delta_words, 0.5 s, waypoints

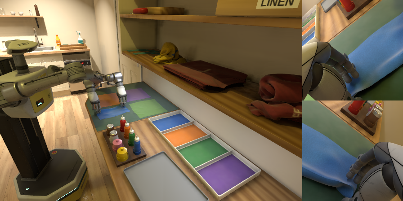R -406 671 1114, 1 100 0, 47 -1 -88, 36, tips 14 25 134, 25 77 136, 7 77 136, -11 44 71. L -238 673 1226, 1 100 0, -47 0 88, 36, tips 14 -25 134, 26 -77 136, 7 -77 135, -11 -43 71. Base. Camera 699, 1 46 89, 100 -2 0

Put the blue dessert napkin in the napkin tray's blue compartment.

R up 58 away 1 open 1t500499500i500500500m500500500r500500500 L left 2 up 59 away 1 open 1t500500500i500500500m500500500r500499499 B500500500
